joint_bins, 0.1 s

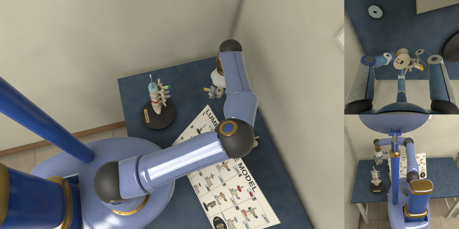R joints 6 68 73 87 -67 75 -74, 497 299 152, 1 0 -100, -85 52 -1, 35, tips 0 -22 146, 23 12 146, -24 13 146. Torso joints 511. Base. Camera 208 -142 1001, 8 41 -91, 97 -25 -3

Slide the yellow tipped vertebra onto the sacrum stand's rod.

128 116 128 136 138 126 166 37 128 128 128 128 128 128 128 128 128 128 128 128 128
